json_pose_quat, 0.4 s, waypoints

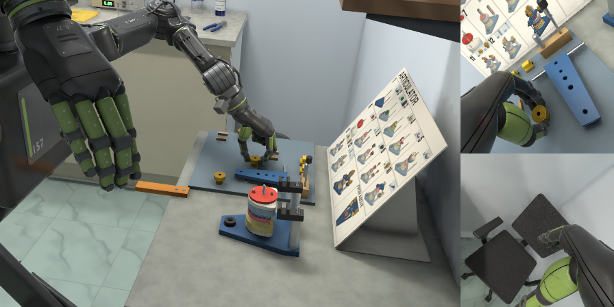R 356 -308 379, 0 0 -100, 86 -51 0, 96, tips 15 -12 123, 21 106 124, 4 106 125, -13 107 122, -28 104 102. L 449 328 34, 0 0 -100, -99 -11 0, 21, tips 15 -29 124, 23 -65 125, 7 -65 125, -10 -40 59, -21 -40 54. Base. Camera 583 -726 645, -16 85 -49, 97 22 7
{"right": {"position": [0.356, -0.308, 0.379], "rotation": [0.001, 0.868, 0.497, 0.000], "gripper": 0.096, "thumb": [0.015, -0.012, 0.123], "index": [0.021, 0.106, 0.124], "middle": [0.004, 0.106, 0.125], "ring": [-0.013, 0.107, 0.122], "little": [-0.028, 0.104, 0.102]}, "left": {"position": [0.449, 0.328, 0.034], "rotation": [0.001, 0.745, -0.667, 0.000], "gripper": 0.021, "thumb": [0.015, -0.029, 0.124], "index": [0.023, -0.065, 0.125], "middle": [0.007, -0.065, 0.125], "ring": [-0.010, -0.040, 0.059], "little": [-0.021, -0.040, 0.054]}, "base": [0.000, 0.000, 0.000]}

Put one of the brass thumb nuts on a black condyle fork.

{"right": {"position": [0.356, -0.309, 0.379]}, "left": {"position": [0.449, 0.328, 0.040], "gripper": 0.007, "thumb": [0.016, -0.041, 0.121], "index": [0.022, -0.059, 0.124], "middle": [0.006, -0.058, 0.123], "ring": [-0.010, -0.041, 0.057], "little": [-0.021, -0.041, 0.052]}}
